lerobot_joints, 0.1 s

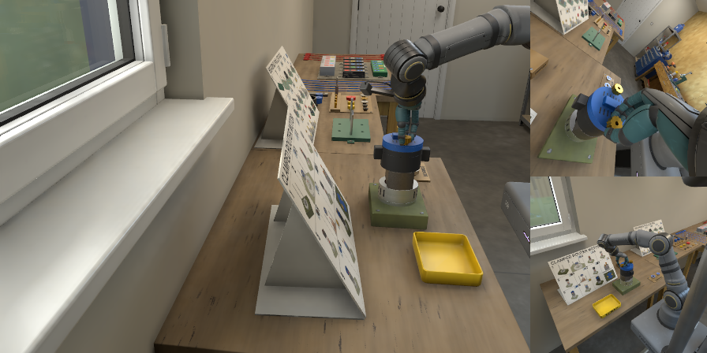R joints 1 23 25 84 -35 102 138, 445 39 204, 0 0 -100, -37 -93 0, 18, tips 13 23 104, 17 53 105, 3 54 105. Torso joints 573. Base. Camera 572 1120 575, 16 -90 -40, -99 -17 -1
{"j1.pos": 0.5, "j2.pos": 23.1, "j3.pos": 25.2, "j4.pos": 84.5, "j5.pos": -34.6, "j6.pos": 102.1, "j7.pos": 138.0, "grip.pos": 23, "thumb_x.pos": 13.4, "thumb_y.pos": 22.7, "thumb_z.pos": 104.2, "index_x.pos": 17.4, "index_y.pos": 53.3, "index_z.pos": 105.1, "middle_x.pos": 3.2, "middle_y.pos": 53.6, "middle_z.pos": 105.0, "t1.pos": 572.9, "forward.pos": 0.0, "left.pos": 0.0, "turn_left.pos": 0.0}

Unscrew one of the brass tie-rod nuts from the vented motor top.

{"j1.pos": 4.2, "j2.pos": 9.5, "j3.pos": 28.4, "j4.pos": 101.6, "j5.pos": -41.0, "j6.pos": 81.3, "j7.pos": 112.0, "grip.pos": 3, "thumb_x.pos": 13.8, "thumb_y.pos": 37.4, "thumb_z.pos": 99.8, "index_x.pos": 17.4, "index_y.pos": 43.3, "index_z.pos": 102.1, "middle_x.pos": 3.2, "middle_y.pos": 48.6, "middle_z.pos": 103.0, "t1.pos": 572.9, "forward.pos": 0.1, "left.pos": -0.1, "turn_left.pos": 0.0}
